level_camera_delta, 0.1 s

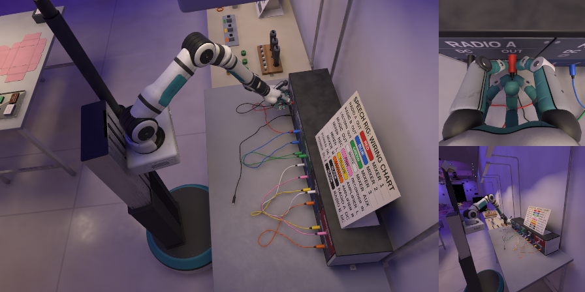R 182 1248 1025, 66 75 4, -57 53 -63, 22, tips 0 -24 147, 23 -8 147, 3 11 143, 12 -17 93, -10 1 143. Base. Camera 2225, -11 84 53, 99 13 0

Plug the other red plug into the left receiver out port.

R503499500500500499484t500500500i500500500m496487493r500500500l513499493 B500500500
